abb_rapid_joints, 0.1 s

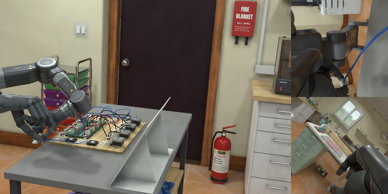R joints 143 69 -121 100 76 -37 25, 596 -354 1150, 55 0 -84, 81 25 53, 10, tips 15 29 124, 15 65 125, 6 43 74, -10 40 66, -21 39 59. L joints 107 35 -113 85 -25 98 5, 385 106 941, -26 -70 -66, 94 -35 0, 3, tips 15 -33 124, 16 -59 126, 7 -44 68, -10 -41 60, -21 -40 55. Torso joints 230. Base. Camera 962 -1250 1498, -12 96 -25, 99 13 5
T_ROB_R: MoveAbsJ [143.0,68.5,-120.8,100.4,76.3,-36.7,25.1], vmax, fine, tool0;
T_ROB_R: g_MoveTo 10.4;
T_ROB_R: Set_thumb [15.0,28.9,124.0];
T_ROB_R: Set_index [14.9,65.4,125.2];
T_ROB_R: Set_middle [6.4,43.1,73.9];
T_ROB_R: Set_ring [-10.0,39.8,66.2];
T_ROB_R: Set_little [-21.5,39.1,59.4];
T_ROB_L: MoveAbsJ [107.5,35.3,-112.6,85.3,-24.9,97.6,4.9], vmax, fine, tool0;
T_ROB_L: g_MoveTo 3.4;
T_ROB_L: Set_thumb [15.1,-32.9,124.3];
T_ROB_L: Set_index [15.9,-59.0,125.8];
T_ROB_L: Set_middle [6.6,-43.7,67.9];
T_ROB_L: Set_ring [-10.3,-41.3,60.2];
T_ROB_L: Set_little [-21.3,-40.0,54.9];
Set_torso [230.2];
Set_base [0.0,0.0,0.0];

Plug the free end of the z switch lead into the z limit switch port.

T_ROB_R: MoveAbsJ [143.0,68.6,-120.8,100.6,76.1,-36.7,25.3], vmax, fine, tool0;
T_ROB_R: Set_thumb [14.9,29.0,124.0];
T_ROB_R: Set_index [15.0,65.8,125.2];
T_ROB_R: Set_middle [6.3,43.3,74.2];
T_ROB_R: Set_ring [-10.0,39.9,66.0];
T_ROB_R: Set_little [-21.2,39.1,59.5];
T_ROB_L: MoveAbsJ [115.4,40.6,-111.8,90.8,-29.0,95.9,4.3], vmax, fine, tool0;
T_ROB_L: g_MoveTo 0.0;
T_ROB_L: Set_thumb [15.8,-38.6,122.9];
T_ROB_L: Set_index [16.7,-53.8,124.3];
T_ROB_L: Set_middle [6.5,-43.6,67.6];
T_ROB_L: Set_ring [-10.5,-41.6,59.9];
T_ROB_L: Set_little [-20.4,-40.1,55.6];
Set_base [0.1,0.0,0.0];
